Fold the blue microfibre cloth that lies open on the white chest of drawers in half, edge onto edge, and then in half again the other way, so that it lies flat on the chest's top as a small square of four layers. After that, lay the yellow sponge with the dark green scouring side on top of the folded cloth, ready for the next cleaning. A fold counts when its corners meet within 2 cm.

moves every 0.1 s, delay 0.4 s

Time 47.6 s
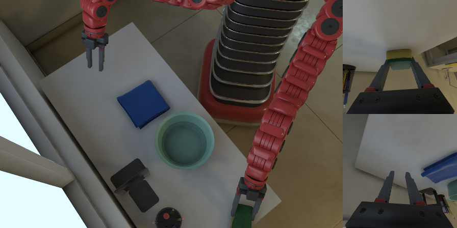C573 R428775376485588455595500469032e476733434 L556792246485571432598500479053e590740337

L501498501
L502491503500500501497
L503483506500500501496
L504471510
L504465513
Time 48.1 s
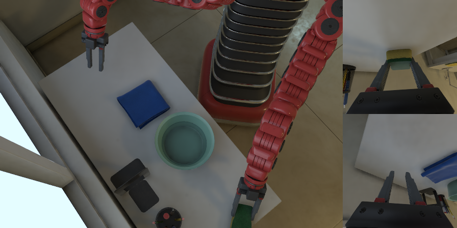C573 R428775376485588455595500469032e476733434 L556792246485572432598500479051e590740337

L504465514
L503469511
L502479507
hold
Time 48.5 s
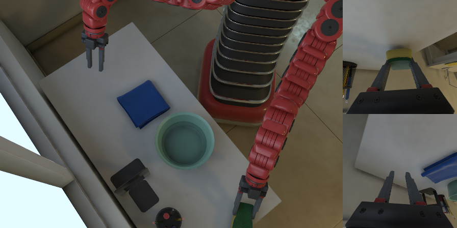C573 R428775376485588455595500469032e476733434 L556788248485571432598501479049e591741339

hold
hold
hold
L494493509500502500500
